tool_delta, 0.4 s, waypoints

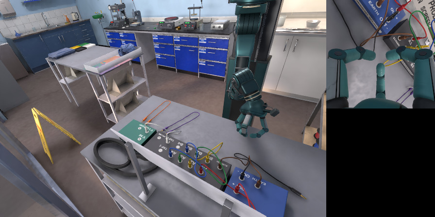R 277 542 468, -31 80 -52, -94 -18 29, 24, tips 0 -20 136, 18 10 136, -18 10 137. Base. Camera 1503, -7 60 79, 99 12 0

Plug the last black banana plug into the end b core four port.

R526397534517511447499i500500500m500500500 B500500500
